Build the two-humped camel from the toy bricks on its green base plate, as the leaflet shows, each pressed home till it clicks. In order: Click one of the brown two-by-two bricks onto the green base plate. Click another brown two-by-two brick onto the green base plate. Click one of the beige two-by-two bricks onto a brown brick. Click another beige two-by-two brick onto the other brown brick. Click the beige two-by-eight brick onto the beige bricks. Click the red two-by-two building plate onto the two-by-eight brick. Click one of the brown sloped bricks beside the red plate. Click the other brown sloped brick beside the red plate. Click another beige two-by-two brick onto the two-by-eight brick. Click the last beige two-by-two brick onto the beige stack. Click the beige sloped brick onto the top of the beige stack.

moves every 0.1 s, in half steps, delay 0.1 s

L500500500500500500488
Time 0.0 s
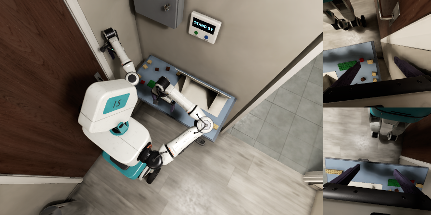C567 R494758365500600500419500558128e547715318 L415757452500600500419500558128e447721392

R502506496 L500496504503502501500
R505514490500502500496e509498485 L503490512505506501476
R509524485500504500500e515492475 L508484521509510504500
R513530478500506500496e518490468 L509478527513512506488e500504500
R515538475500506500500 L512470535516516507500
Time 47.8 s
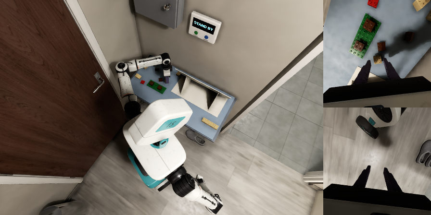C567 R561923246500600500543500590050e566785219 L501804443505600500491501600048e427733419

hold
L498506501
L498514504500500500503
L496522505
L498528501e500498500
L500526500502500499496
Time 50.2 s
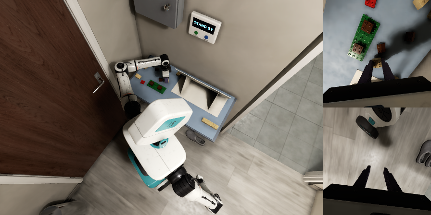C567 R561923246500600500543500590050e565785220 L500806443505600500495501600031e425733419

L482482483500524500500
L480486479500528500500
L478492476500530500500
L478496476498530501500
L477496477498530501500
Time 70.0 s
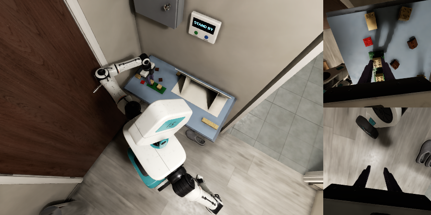C567 R561923246500600500543500590050e566785219 L469803438510599493554500584031e398728403

hold
hold
hold
hold
hold
L500504500
L500500500
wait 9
L500498500
hold
hold
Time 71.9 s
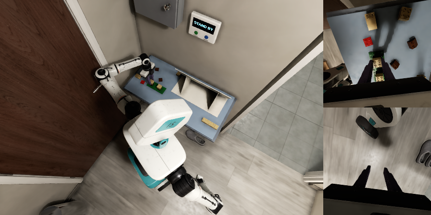C567 R561923246500600500543500590050e566785219 L469803438510599493554501584031e398728403

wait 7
L498500501
hold
hold
hold
hold
L498500501
hold
hold
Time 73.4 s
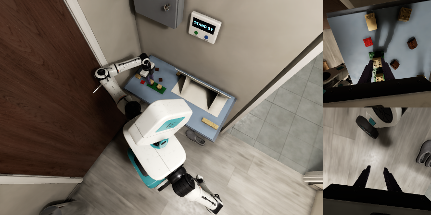C567 R561923246500600500543500590050e566785219 L468803438510599493554501584031e398728403

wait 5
L502502499
hold
L500502500
L500504500
hold
L500504500
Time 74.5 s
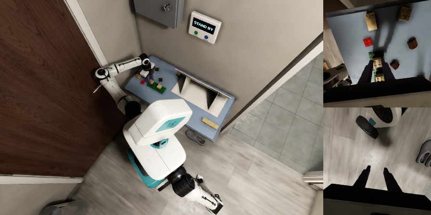C567 R561923246500600500543500590050e566785219 L468803438510599493554500584031e398728403

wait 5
L499508498
L499512498
L499514498
L499514498
hold
hold
hold
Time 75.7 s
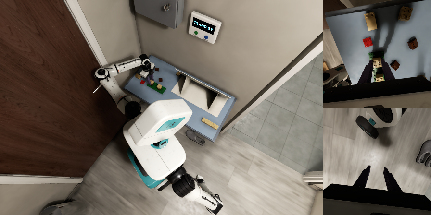C567 R561923246500600500543500590050e566785219 L468804438510599494554500584031e398728403

hold
hold
L499506498
L499502498
L499498498
L500496500
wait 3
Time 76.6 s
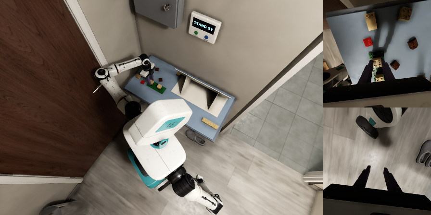C567 R561923246500600500543500590050e566785219 L468803438509599493554501584031e398728403

L500502500
hold
L499502498
L500502500500500500514
L500500500
L500500500
hold
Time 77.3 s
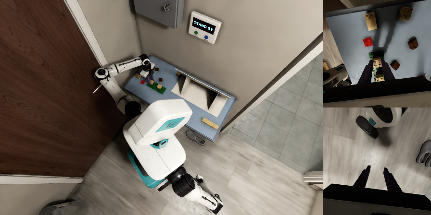C567 R561923246500600500543500590050e566785219 L468804438509599493554501584031e398728403

hold
hold
L500498500
L500488500
L500476500
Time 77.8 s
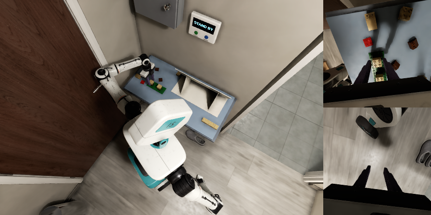C567 R561923246500600500543500590050e566785219 L468803438509599493554501584045e398728403

L500464500
L499460498
L502472499
hold
L500500500
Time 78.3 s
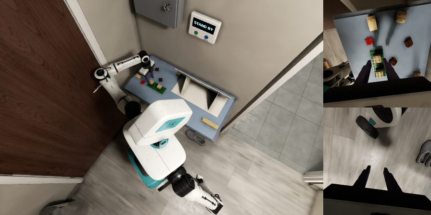C567 R561923246500600500543500590050e566785219 L469795438510599493554500584045e398727403

hold
L501500497
L509498488
L519496477
L529494466501500502500
L535494458502500503500
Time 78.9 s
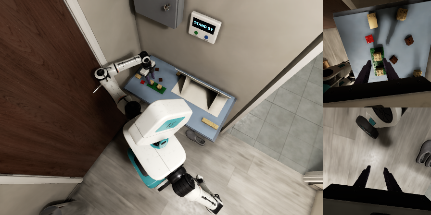C567 R561923246500600500543500590050e566785219 L470795435509599493554500584045e398727403

L543494448502500503500
L549494442502502503504
L551494438502502503500
L555494436502500503500
L560496437502500503497e557506536
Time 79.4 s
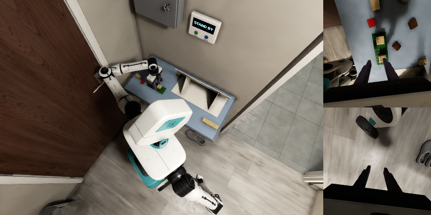C567 R561923246500600500543500590050e566785219 L483793421506600496555500584049e405729408

L567498441
Re499500503 L571502443e578504536
L572504445499500503500
L573502446
L571506447
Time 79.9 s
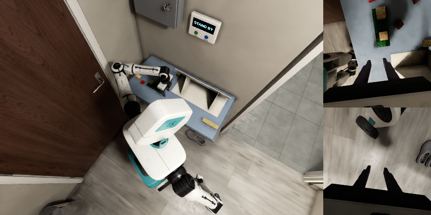C567 R561923246500600500543500590050e566785220 L501793405503600497555500584046e425731418

L571504447
L573504446502500499504e595500510
L574504448
L574502448500502500500
L573506446
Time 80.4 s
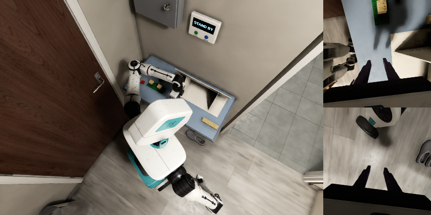C567 R561923246500600500543500590050e566785220 L521794390503600498555500584046e451732422

L573508446501500502500
L572508449
L573506451
L571506452e581498467
L570506450500500500503
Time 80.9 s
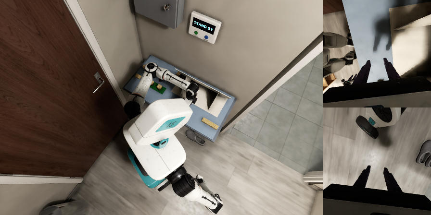C567 R561923246500600500543500590050e566785220 L541796376501600499555501583050e477734417

L571504447
L570506446502500499500
L569508448
L570508450502500499495
L569510451
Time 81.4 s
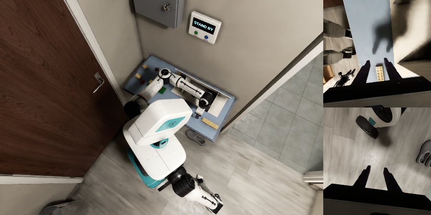C567 R561923246500600500543500590050e566785219 L561798362500600499555501584053e499734404

L565512453e553498442
L558514460
L551516469
L543518474
L532512480
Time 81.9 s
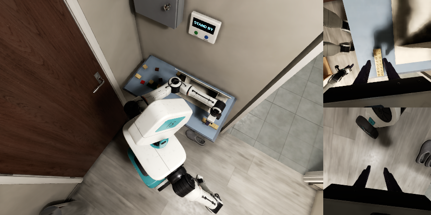C567 R561923246500600500543500590050e566785220 L577801350499600500555501584048e513735388

L517506490
L506502499
hold
hold
hold
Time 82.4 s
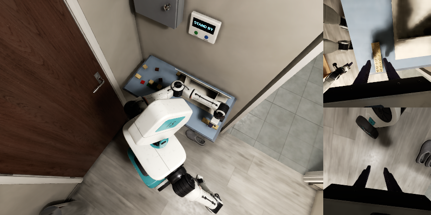C567 R561923246500600500543500590050e566785220 L582803348500600500555500583048e516736384

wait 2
L501508502
L501514502500500500503
L501524502
L501528502
L501526502
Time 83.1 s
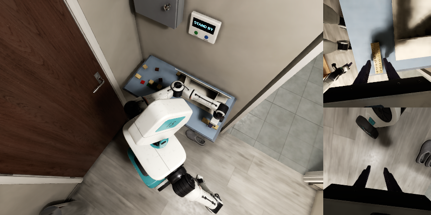C567 R561923246500600500543500590050e566785220 L582806348500600500555500584048e516738384

L501518502500500500496
L500508500
L500502500
hold
L500500500500500500460
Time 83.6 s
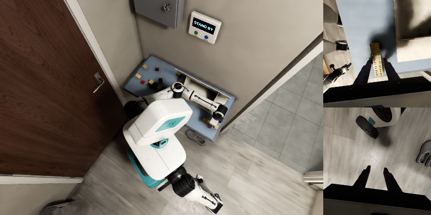C567 R561923246500600500543500590050e566785220 L582810348500600500555500584046e516740383

L500500500500500500460
L500500500500500500469
hold
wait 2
L496486500
L492470502
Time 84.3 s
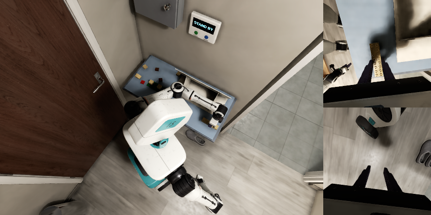C567 R561923246500600500543500590050e566785220 L582810348500600500555500583031e516740383

L484464508
L473468514e488478526
L459472525
L447476537
L435482547
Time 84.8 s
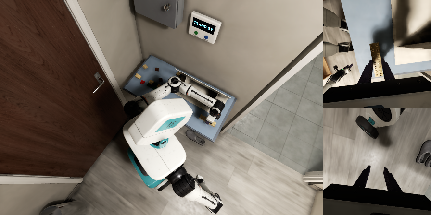C567 R561923246500600500543500590050e566785220 L575801353501600500555499584031e512735391

L426486552499500503500
L426488552
L428490551
L430490550e434490550
L430488550
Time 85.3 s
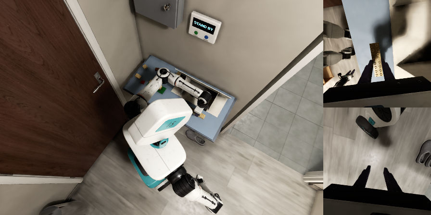C567 R561923246500600500543500590050e566785220 L555798367501600500555500583031e495735407

L428486551
L428488551
L427492549
L427490549
L426488552
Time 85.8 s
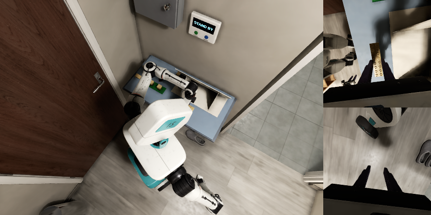C567 R561923246500600500543500590050e566785219 L535795380500600500555500584031e473733418

L426488552501498502500
L427488554e408488511
L432488553
L432494553
L430498554
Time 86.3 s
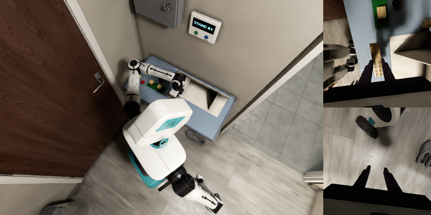C567 R561923246500600500543500590050e566785220 L515791395500600500554500584031e448731422

L433500555
L436500556
L437502557
L437502562
L438504564
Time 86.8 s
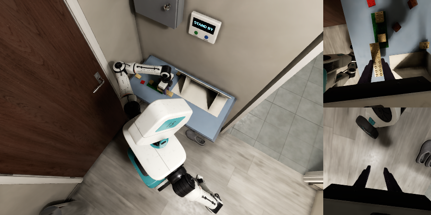C567 R561923246500600500543500590050e566785220 L497791410500600500554500584031e424730418

L441506564
L445506564
L448506560
L457508552
L466512544
